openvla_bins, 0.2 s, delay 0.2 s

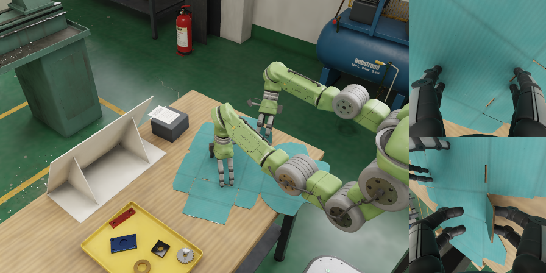R 234 0 1440, -17 97 16, 25 -11 96, 44, tips 18 -30 130, 18 30 131, -18 30 131, -18 -30 130. L 63 120 1358, 0 74 67, 23 66 -72, 126, tips 18 74 147, 18 -74 147, -18 -74 146, -18 74 147. Base. Camera 1018, 0 -74 -67

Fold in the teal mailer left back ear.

125 141 128 170 142 109 87 128 128 128 128 128 128 128 128 128 128 128 128 128 128 128 128 128 128 238 128 128 128 128 128 128 128 128 128 128 128 128 128 128 128
